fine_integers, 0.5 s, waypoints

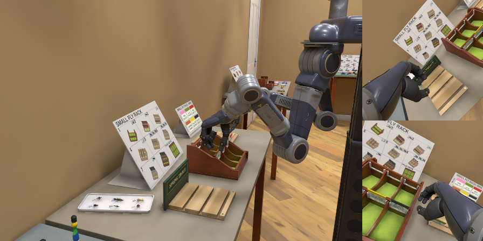R 448 -72 135, 18 24 -95, 98 -1 18, 11, tips 16 36 123, 24 62 125, 6 62 124, -10 40 65, -22 39 59. L 376 394 219, 0 0 -100, -97 24 0, 24, tips 15 -27 124, 23 -66 126, 7 -66 125, -10 -40 66, -22 -39 59. Base. Camera 112 1344 576, 37 -89 -26, -93 -38 0
44794,-7217,13506,-21528,-21789,-4634,1137,1571,3557,12331,2360,6172,12457,623,6215,12446,-1008,4007,6506,-2162,3877,5861,37605,39370,21929,-19337,24739,-44,2372,1487,-2730,12445,2345,-6608,12560,660,-6596,12546,-960,-4006,6604,-2170,-3929,5932,0,0,0

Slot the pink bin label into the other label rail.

50328,-26874,11148,-22137,-22454,-2011,1638,1544,3083,12480,2365,6250,12587,624,6246,12537,-1008,4000,6636,-2156,3876,5998,37628,39320,21939,-19337,24737,-36,2418,1483,-2671,12440,2284,-6674,12561,662,-6596,12547,-963,-4001,6547,-2158,-3930,5938,5,2,0
